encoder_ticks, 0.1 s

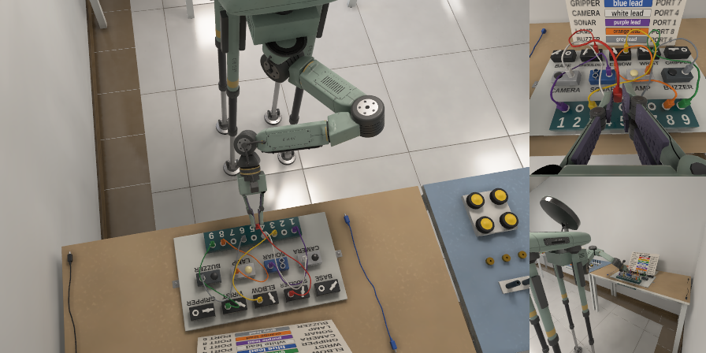R joints -34 106 96 138 135 88 -106, 689 -192 133, 79 -4 -61, -7 -100 -2, 13. Torso joints 606. Base. Camera 1127 -355 1533, -38 15 -92, 24 97 6
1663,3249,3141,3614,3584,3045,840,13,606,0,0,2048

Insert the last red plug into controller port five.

1695,3225,3184,3591,3638,3055,807,0,606,0,0,2048
